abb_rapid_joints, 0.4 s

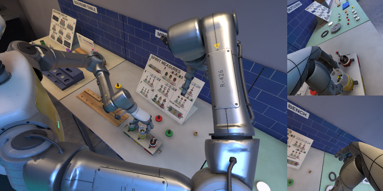R joints 77 63 -36 105 -109 99 -129, 600 -207 500, 0 0 -100, 100 0 0, 104, tips 9 -10 133, 25 112 135, 7 113 135, -11 113 131. L joints 51 33 -85 121 19 -66 61, 479 -46 97, 1 1 -100, -70 72 1, 32, tips 14 -25 134, 26 -74 136, 7 -72 135, -11 -44 63. Torso joints 869. Base. Camera 226 -494 892, 35 60 -72, 87 -49 1
T_ROB_R: MoveAbsJ [76.7,63.4,-35.9,105.0,-109.3,99.2,-129.5], vmax, fine, tool0;
T_ROB_R: g_MoveTo 103.7;
T_ROB_R: Set_thumb [8.8,-9.9,133.1];
T_ROB_R: Set_index [24.9,112.3,134.9];
T_ROB_R: Set_middle [6.5,112.7,135.3];
T_ROB_R: Set_ring [-11.4,113.1,131.3];
T_ROB_L: MoveAbsJ [51.3,33.4,-85.3,121.0,19.0,-65.9,61.4], vmax, fine, tool0;
T_ROB_L: g_MoveTo 32.3;
T_ROB_L: Set_thumb [14.3,-24.6,134.0];
T_ROB_L: Set_index [25.8,-74.5,135.7];
T_ROB_L: Set_middle [6.9,-71.8,135.0];
T_ROB_L: Set_ring [-10.7,-44.3,63.3];
Set_torso [868.8];
Set_base [0.0,0.0,0.0];

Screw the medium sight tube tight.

T_ROB_R: MoveAbsJ [76.7,63.5,-35.9,105.1,-109.3,99.2,-129.4], vmax, fine, tool0;
T_ROB_L: MoveAbsJ [72.4,38.0,-100.7,115.6,53.9,-29.3,16.7], vmax, fine, tool0;
T_ROB_L: g_MoveTo 17.7;
T_ROB_L: Set_thumb [16.2,-47.9,127.7];
T_ROB_L: Set_index [24.0,-61.2,132.5];
T_ROB_L: Set_middle [6.3,-62.9,132.0];
T_ROB_L: Set_ring [-10.7,-46.3,60.4];
